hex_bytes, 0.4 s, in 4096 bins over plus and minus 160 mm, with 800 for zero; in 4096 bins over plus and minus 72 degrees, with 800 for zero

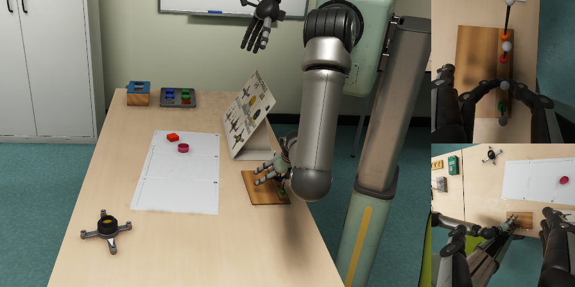R 152 347 1359, -26 90 -35, -18 31 93, 126, tips 0 -75 145, 23 74 147, 0 74 147, -23 74 147. L 284 808 1307, -3 87 49, 99 -2 10, 12, tips 0 17 144, 23 -86 142, 0 -13 146, -23 -89 140. Base. Camera 1610, 3 46 89, 100 -6 0

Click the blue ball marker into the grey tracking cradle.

8008008008008008000008008008008008008008008008008008008008587C87338267FE7B9FFF80074B7A18007E57EA80090D7418007F67F2800800800
